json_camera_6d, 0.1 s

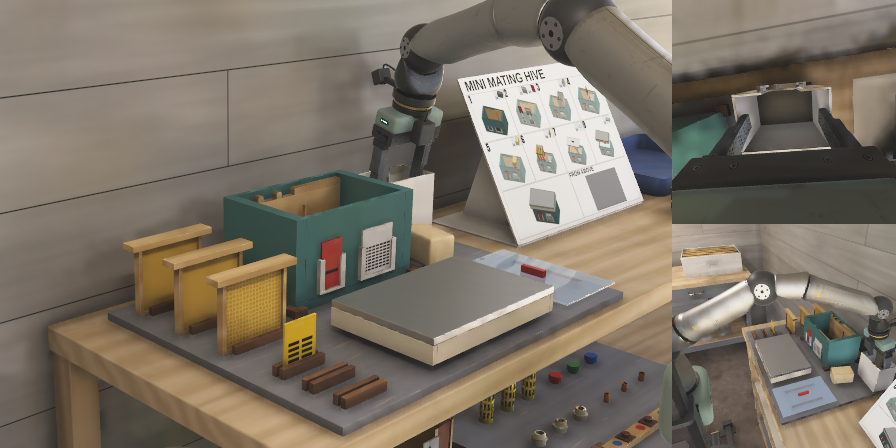R 100 -78 1721, -18 88 45, 74 -18 65, 86. Base. Camera 554, 3 -95 -30
{"arm": {"position": [0.100, -0.078, 1.721], "rotation": [-0.648, -0.448, 0.616, 0.741, -0.184, 0.645], "gripper": 0.086}, "base": [0.000, 0.000, 0.000]}

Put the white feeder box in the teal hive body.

{"arm": {"position": [0.100, -0.083, 1.719], "rotation": [-0.648, -0.447, 0.616, 0.741, -0.184, 0.646], "gripper": 0.089}, "base": [0.000, 0.000, 0.000]}
